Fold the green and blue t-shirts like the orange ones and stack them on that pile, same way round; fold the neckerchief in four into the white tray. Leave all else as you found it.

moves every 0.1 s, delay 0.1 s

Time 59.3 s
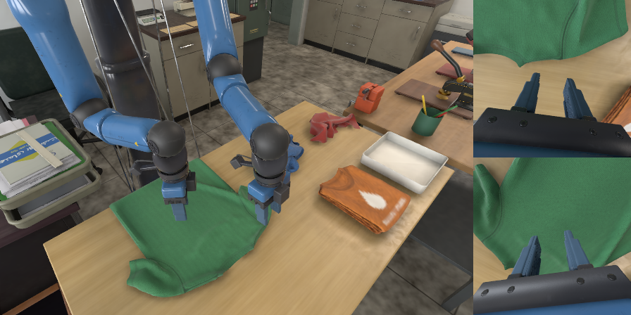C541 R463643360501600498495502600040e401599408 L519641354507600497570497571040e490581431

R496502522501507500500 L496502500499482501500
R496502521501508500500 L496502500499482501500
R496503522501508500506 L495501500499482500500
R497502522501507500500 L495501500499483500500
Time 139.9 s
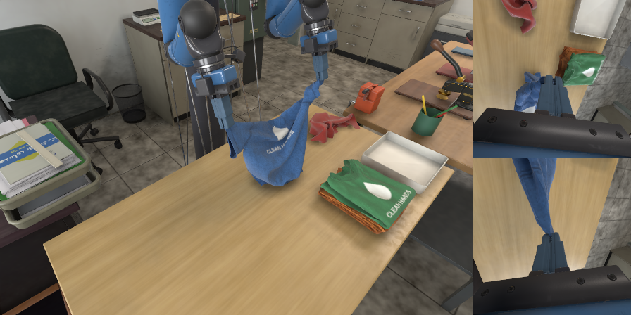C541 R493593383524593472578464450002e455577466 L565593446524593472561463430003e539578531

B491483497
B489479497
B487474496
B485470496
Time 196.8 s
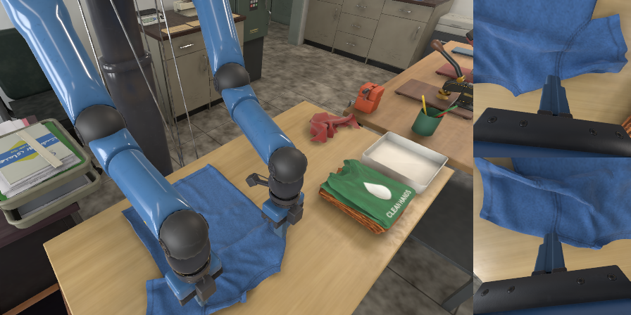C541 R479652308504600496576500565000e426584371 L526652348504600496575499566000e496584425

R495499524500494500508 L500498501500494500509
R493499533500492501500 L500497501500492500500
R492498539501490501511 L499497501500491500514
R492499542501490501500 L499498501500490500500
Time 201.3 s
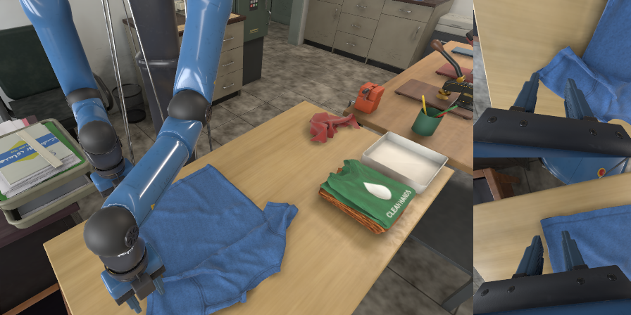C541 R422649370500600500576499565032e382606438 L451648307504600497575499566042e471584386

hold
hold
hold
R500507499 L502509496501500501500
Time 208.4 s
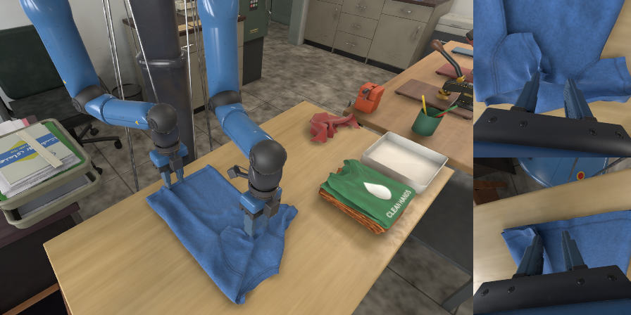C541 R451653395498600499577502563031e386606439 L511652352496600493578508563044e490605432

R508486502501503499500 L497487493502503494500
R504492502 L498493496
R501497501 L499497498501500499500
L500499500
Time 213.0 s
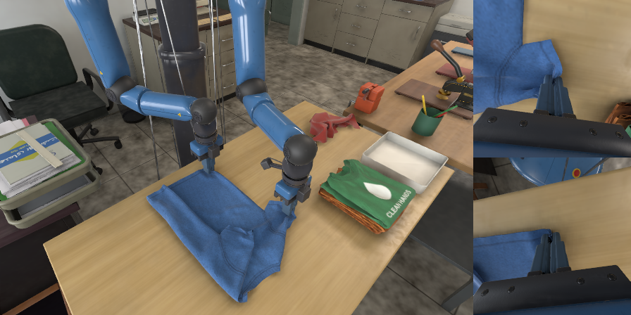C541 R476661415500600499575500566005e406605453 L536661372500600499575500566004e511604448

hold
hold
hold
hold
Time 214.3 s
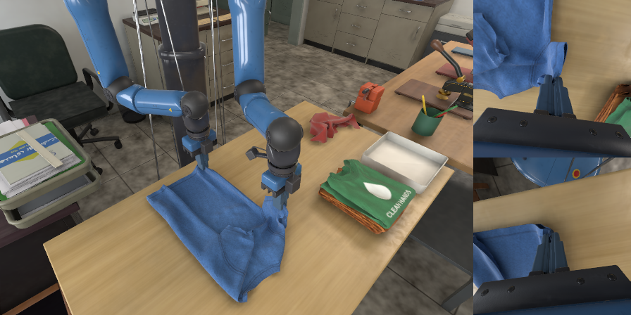C541 R471653412502600501575498566002e404606454 L526644364507600496576497565004e510603444

R489494490502500498500 L474489477502500496500
R488496490502500497500 L473492476502500496500
R488497490502500497500 L473496476502500496500
R489499490503500497500 L473500477503500497500
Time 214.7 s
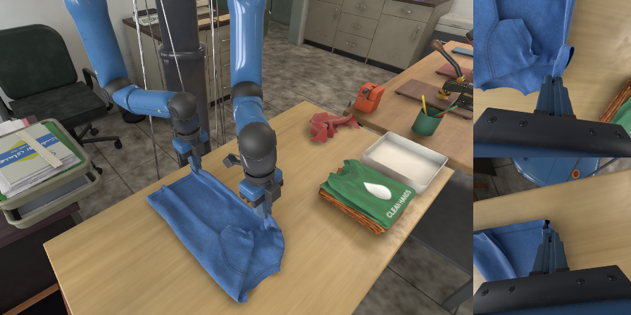C541 R466651407506600504575493566002e402606454 L515640353515599499575489565004e506600433

R489503490503500497500 L473505477503500497500
R489505490503500497500 L474511477503500497500
R489507491503500497500 L475515478503500498500
R489508491502500497500 L477517479504500499500
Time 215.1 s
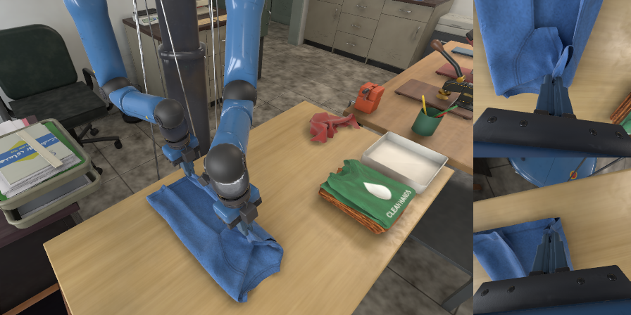C541 R461652403511599509574486565002e401606455 L503643343519598505574482565004e501594421

R490509492502500497500 L479519482504500499500
R492510493502500498500 L482520484503500499500
R494509495502500498500 L487517488502500499500
R496507497 L491513492502500500500
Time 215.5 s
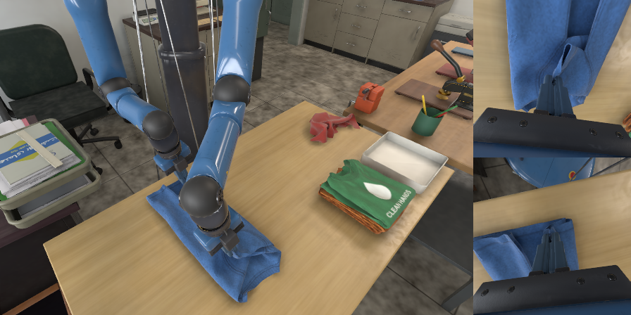C541 R457656399514598512574481565002e400606455 L494652335522597511573477564004e496585408

R498504499 L495507496
hold
hold
L500500501
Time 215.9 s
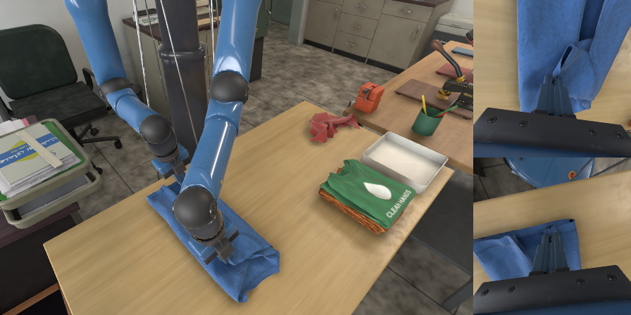C541 R456658399515598513574480565002e400606455 L492654334522597512573476563004e494581403

hold
L500500500
R500500499500500500515 L500500500500500500509
R498500499499500501509 L498500498499500500500
R497500498498500502522 L495499496499500501526
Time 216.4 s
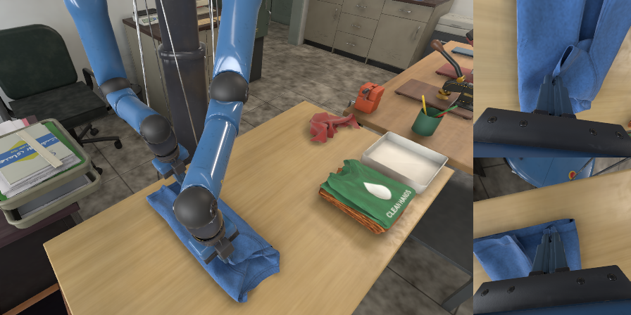C541 R456658399515598513574480565002e400606455 L492655334521597512573476564005e494581404

R495499496497500504500 L492498493498500502500
R493497494496500505514 L489497491497500503512
R492490493495499505500 L489492491496502504500
R492483492495498506527 L490485493494505505505
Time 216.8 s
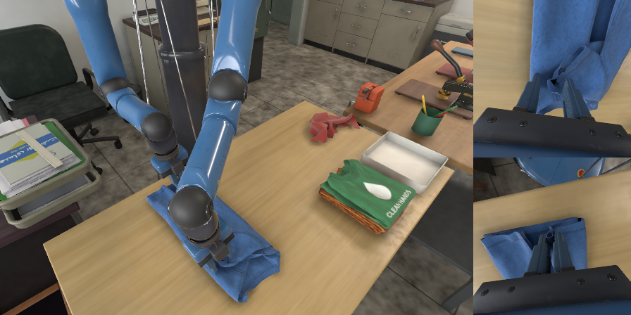C541 R454657396509599508575488566018e400606455 L488653330518598508574481564037e493579402

R492479490495495505500 L493482497496510504500
R493478487496491503506 L495482500498515503504
R493482484497490503500 L496485500499518503500
R492486481498490503500 L497490500499518502500
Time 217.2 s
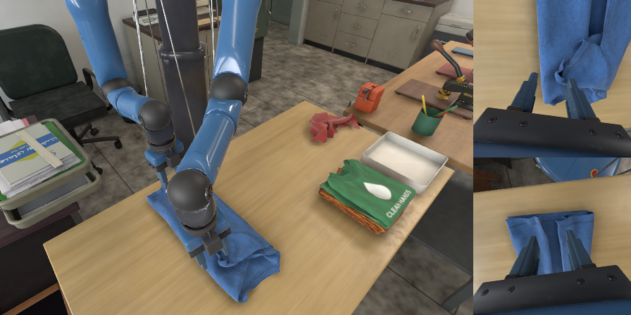C541 R450648391502600501568498573044e401606453 L485646329513599500586489550046e494584407

R492491479498490502500 L498494499500518501500
R493495478499489500504 L497497500501518500504
R492497478499489500500 L497498500501518500500
R492497476498490500500 L498499501500518500500
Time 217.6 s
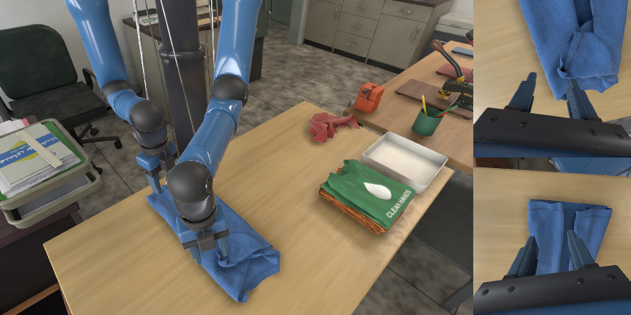C541 R447644382501600499555500583048e404605448 L484643329511599497597490524050e494585409

R493498474499490500500 L498499501500518500500
R493497472499490499504 L498499501501518500505
R493498472499490499500 L498499500501518500500
R494499472499489500500 L498499500500518499500
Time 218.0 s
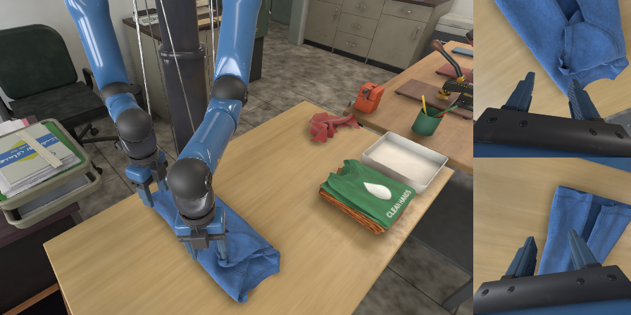C541 R443643370502600498542501591052e407604441 L483643329509599495599491496055e494586410

R495498472498489500500 L498499501500518499500
R495498473498490500505 L498499501501518500504
R497498474499490500500 L498499501501518500500
R499499476499490499500 L498500501500517500500
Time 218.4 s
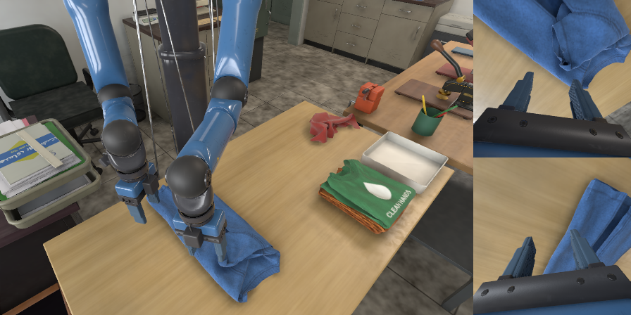C541 R441643358502600497526503597057e409602433 L482643329508599493594490468059e494587411

R500500477498490499500 L498501501500517500500
R501500478498491500503 L498500501500518500503
R502499479498492500500 L497500501500518501500
R503499480498492499500 L497500501500518501500
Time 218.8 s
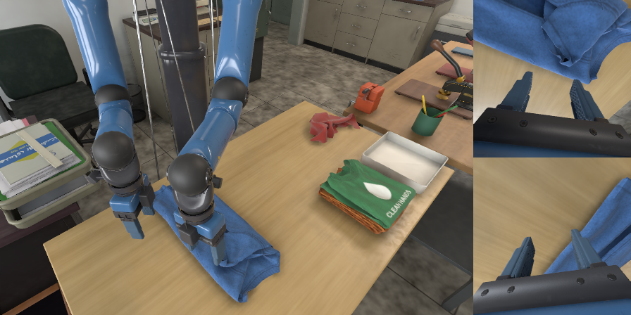C541 R441643347504600495511504599060e411599425 L481643330506599491582490444062e494588413

R504500480498492499500 L497500501499518500500
R504501480498492499504 L497501501499518500503
R505501480498492499500 L496501501500518501500
R506501480498492499500 L497501501500518501500
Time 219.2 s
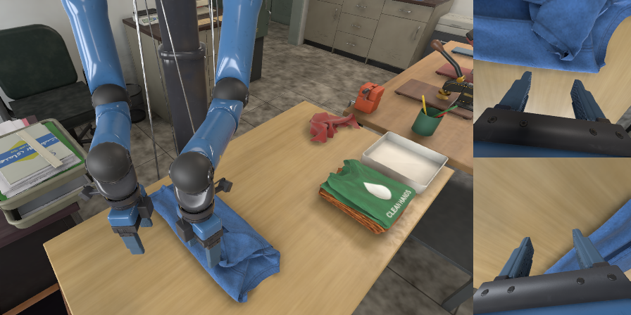C541 R443643338506600493499507600064e412595418 L480643330502599489563490423065e495590414

R506501481498492499500 L497502502499518500500
R507501482498492500503 L496502502499517500500
R507501483499492500500 L496501502499517501500
R507501484499493499500 L497501502499516501503
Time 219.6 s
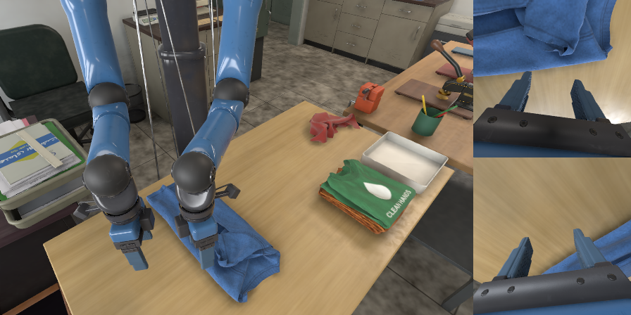C541 R446644330508599492486509599067e415591411 L478644331498599488540490409065e495590415

R506501487498494499500 L498502501500512500500
R505501492499496500500 L498501501500509500500
R503501496499498500500
L500500501500501500500
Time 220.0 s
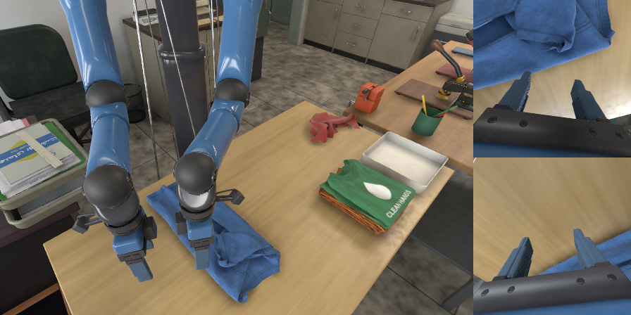C541 R448645325509599492479510597067e416587405 L477645331496599488523490403068e496591416

hold
hold
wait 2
B501498503
B503494513
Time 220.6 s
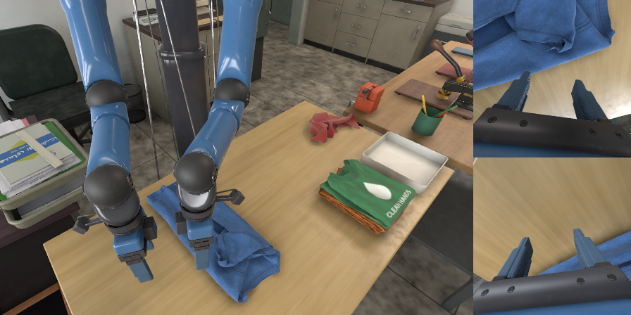C541 R448645325509599491478511597067e416587405 L477645331496599488523490403068e496591416

R500499500 B507488527
B511482540
B514477552
B516473562
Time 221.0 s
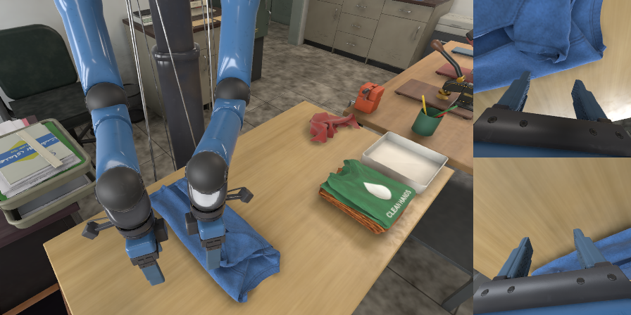C541 R456644322510599491471511595067e418587400 L484644331496599488531489405068e496591417

B517471567
B518471569
B518471569
B517473564
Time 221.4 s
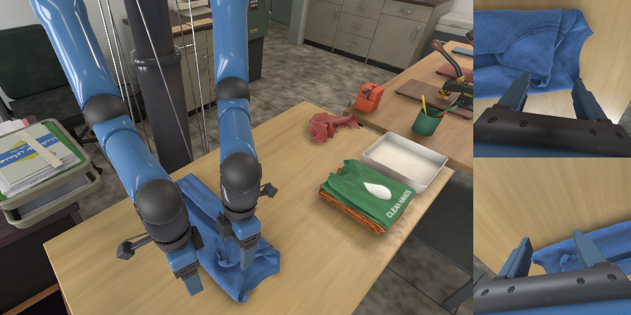C541 R476644317511599494452511587067e423587386 L502645331499599488549490414068e496591418

L500500500 B514476556
B511481545
B508486532
B504493517
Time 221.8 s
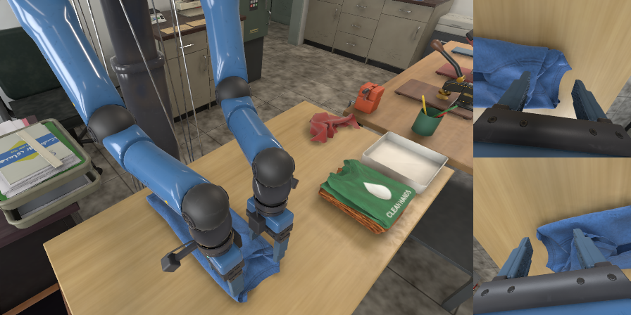C541 R494645316512599496438511578067e430587375 L517645335501599488563490423068e496591420

hold
hold
hold
hold
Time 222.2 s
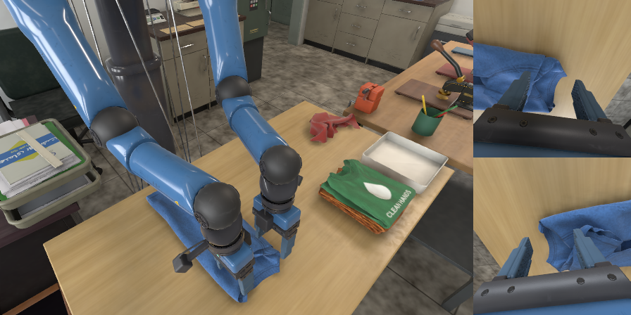C541 R497644317512599496436511576067e432587374 L520645336502599488566490425068e497591420

hold
R502508498501500501505 L500508497501500501504
R504517497503500502504 L502517495502500502503
R506522497504499503500 L503522494503500503500
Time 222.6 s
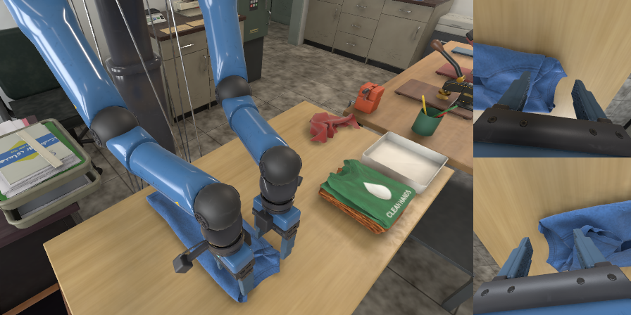C541 R498646317512599497436510576067e432586373 L520646336501599488566491425068e497590419

R506524496504499503500 L503524494504500503504
R505521497503499503500 L502521495504501503500
R502517498503500502500 L501517497503501503500
R501514499502500501500 L501513499502500502500
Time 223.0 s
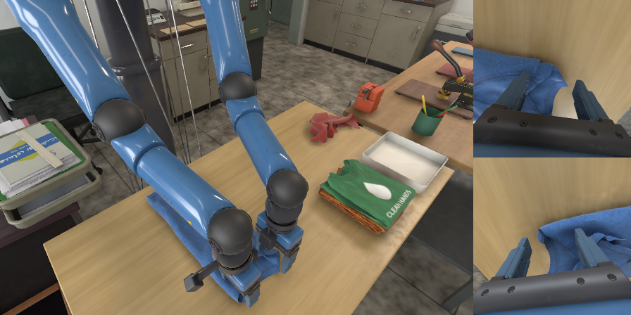C541 R500656315507600503434502575071e439578366 L521656333496600494566498425071e500584412

R500510500501500501500 L500510500
R500506500501500501500 L500507500501500501500
R500505500501500501500 L500505500
hold
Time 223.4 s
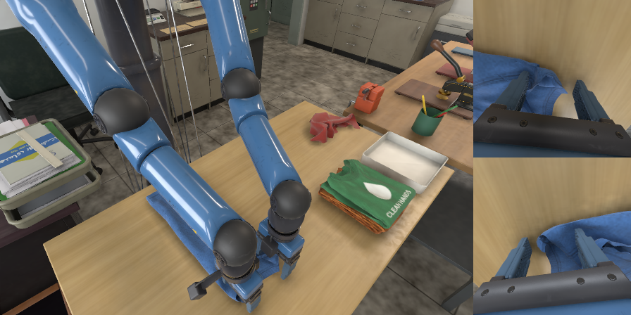C541 R500661315505600506434499575071e444569361 L521660333494600497565502424072e502580407

L500505500
hold
hold
R499504501500500500491 L499505501499500500491
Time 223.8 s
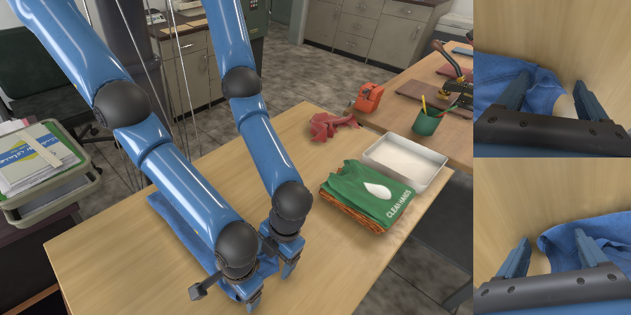C541 R500661315504600506434498575071e446566359 L521661333493600498565503424072e502579407

R499503501500500500483 L499505502499500500482
R499503501 L499505502
R499503502500500499477 L498505502500500499473
R499504501 L499505502
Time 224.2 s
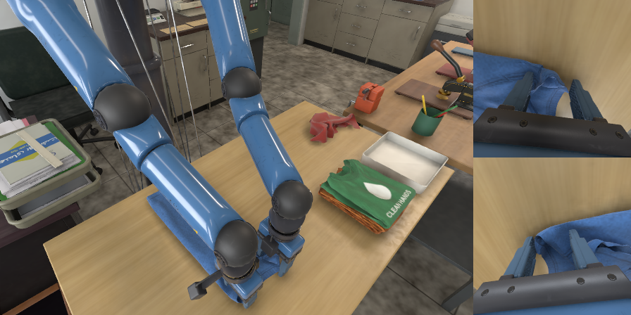C541 R500661316504600507434498575048e445568360 L520661333492600497565503424053e502580407

R499504500499500500490 L499505501499500499490
R499504501 L499505501
R499504501500500500490 L500505501500500499490
R499504501500500499490 L499505501
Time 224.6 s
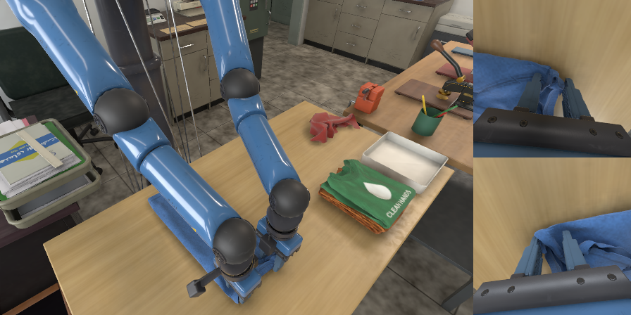C541 R499661316504600506434498575026e443571363 L520660334493600497565503424027e501582409

R499504501500500499490 L499505501499500500490
R498504501500500500490 L499505502
R498504501500500500491 L500506502500500499491
R498504501500500500492 L500506502
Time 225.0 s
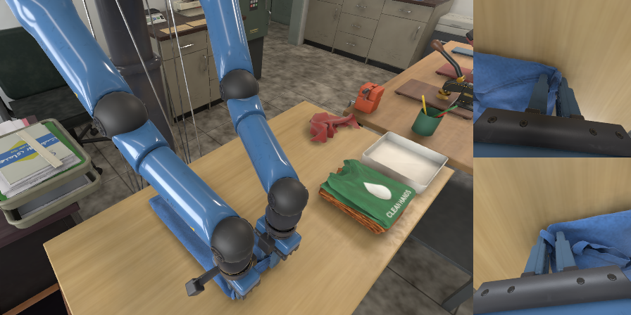C541 R499660317505600506434499575010e442574364 L519660334493600497565502424012e501583410

R498505501 L499506502500500500494
R497505502 L499506502500500500495
L499506502
hold
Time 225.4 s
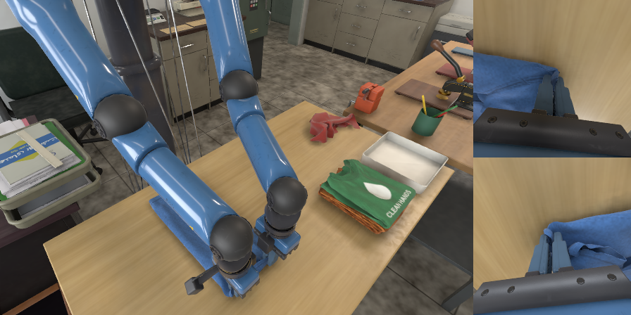C541 R499660317505600505434499575009e441576365 L519660335494600496565501424007e500583411

L499506502
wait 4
R496494503499500499500 L497496504499500499500
R494483506498500498500 L494484507498499498500
R491473509496500497495 L491473510496499496500
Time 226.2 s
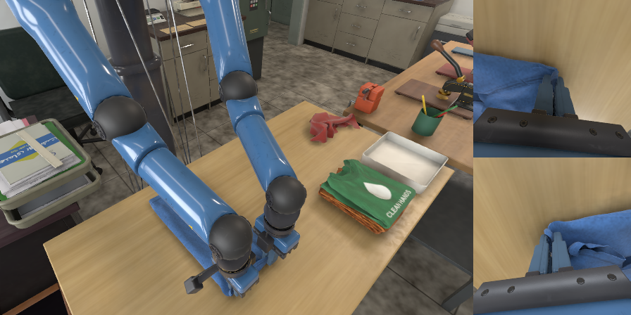C541 R498659317506600505434500575008e438579367 L519660335494600496565500424007e499585413

R489466513495501496500 L489466513495500495500
R485465518495501495500 L486465517495500496500
R483465520496500496500 L484466519496499496500
R481469521497500497500 L482469521496499496500
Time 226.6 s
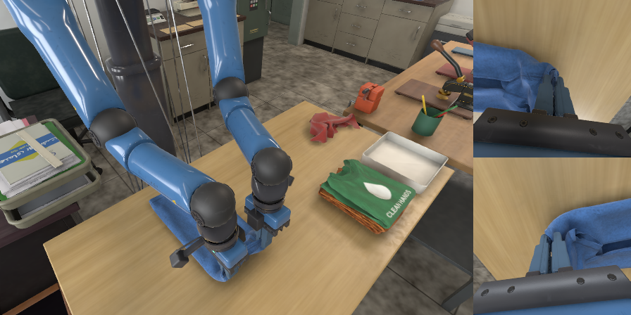C541 R493646322512599498435510576007e428591378 L514646340500599489566491425007e494594424

R480474523497500497500 L480473523497500497500
R478479526498500498500 L477478526498500498500
R476481528499500499500 L476482528
R475485528 L475486528
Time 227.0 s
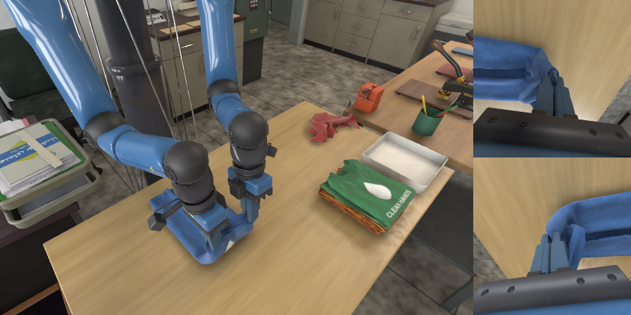C541 R484633334516598493436516575005e416600390 L504633352505598483566484426007e488601438

R476489527499500500500 L476489527500500499500
R480493523 L480493523
R484496518 L486496517500500500500
R491498510 L492498510
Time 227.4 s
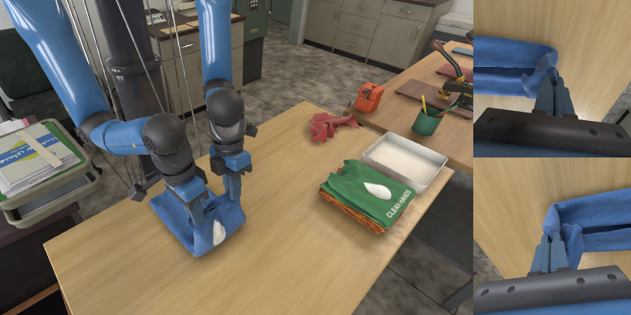C541 R475629344517598491436518575005e409603396 L496629362507598483566483426007e485603445

hold
hold
hold
hold
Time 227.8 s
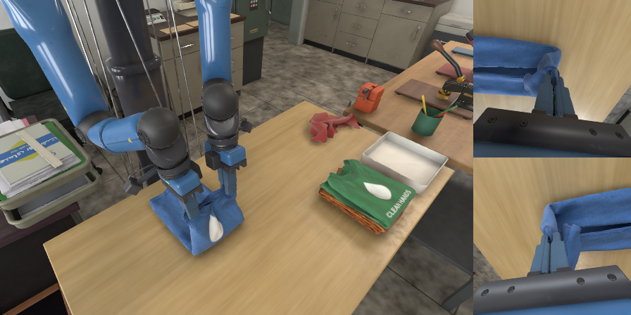C541 R473629346517598492436517575005e407603398 L494629364506598483565483426007e484603447

hold
R499499501
L500500501
hold
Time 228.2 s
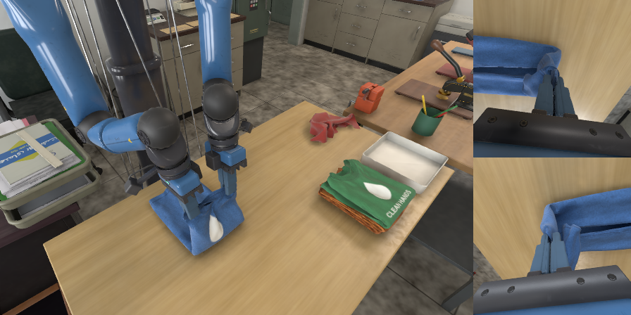C541 R473629346517598492436517575005e407603398 L494629364506598483566483426007e484603447

hold
hold
hold
R493500509 L493500509
R485501517501500500500 L485501517500500501500
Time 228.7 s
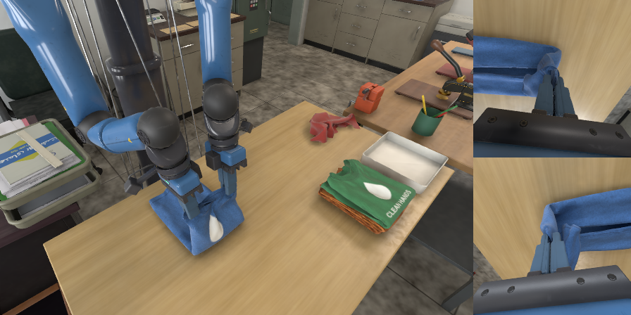C541 R473629347517598492436517575005e407603398 L493629365506598483566483426007e484603447

R479504524502500501500 L479504524501500501500
R476507527502500502500 L476507528502500502500
R476510528502500502500 L476510527502500502500
R477512526502500502500 L477512525503501502500
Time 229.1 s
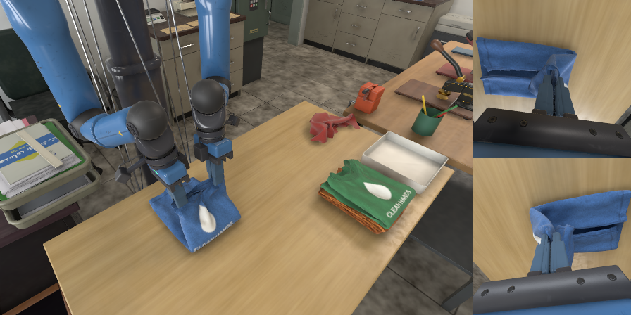C541 R463631358515599494436514575005e399605405 L484631376504599485566486426007e483605456

R479517524504500503500 L479516524504501503500
R480521523505499504500 L480521524504500504500
R480525522505499505500 L480525522505500505500
R481528521505500505500 L482527521505501505500
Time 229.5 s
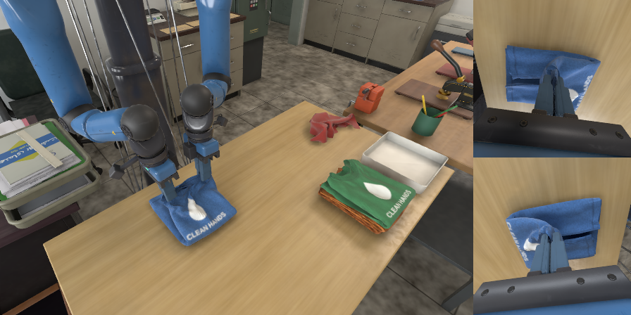C541 R454639368510600500435507575005e388606413 L475640386499600491566493425007e483606466

R484528519506500505500 L484527519506501505500
R486525516506499505500 L486526516506500506500
R489520512505499504500 L489521511505500505500
R492515508504500503500 L493515508504501504500
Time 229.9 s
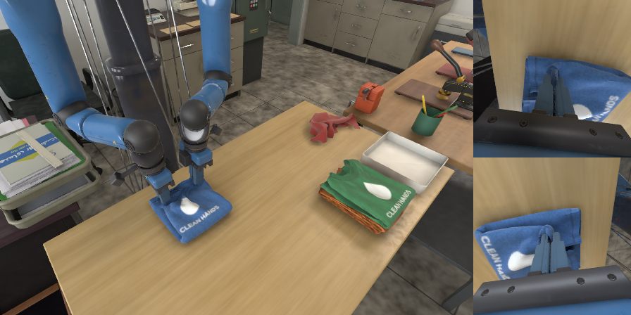C541 R447651376502600508434495575005e382605418 L468651394492600499566505425007e483606472

R496508504502500502500 L497508504
R499502501501500501500 L499502502
hold
hold
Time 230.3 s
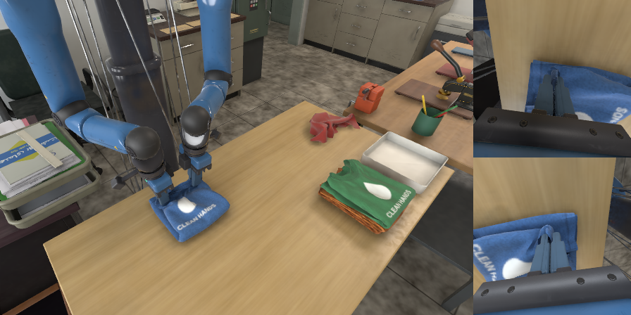C541 R446654378500599511434492575005e381605418 L466654396489599502565509424007e483606473

hold
R500500500
R501500500 L500500499
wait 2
L501500500
hold
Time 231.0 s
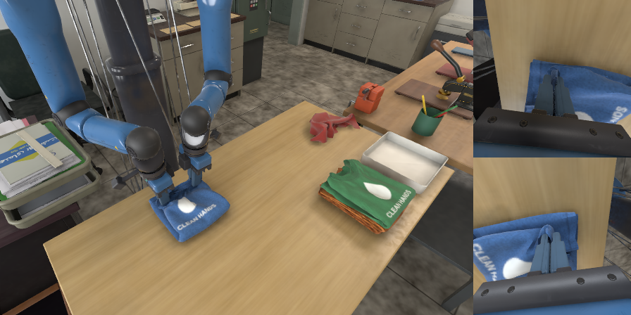C541 R446654378500599511434492575005e382605418 L466654396489599502565509424007e483606473

L500500500
hold
R499501501500500500515 L499501501500500500506
R498502502500500500508 L498502503
R496502504500500501528 L496502505501500500526
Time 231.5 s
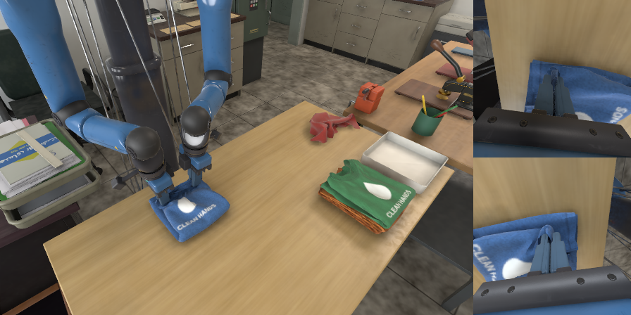C541 R446654378500599511434492575005e381605418 L466655396489599502565508424007e483606473

R494502507501500501500 L494502507
R491502510501500501535 L492502509501500501527
R490501511501500501500 L490501511501500502500
R488500513501500501532 L487500514
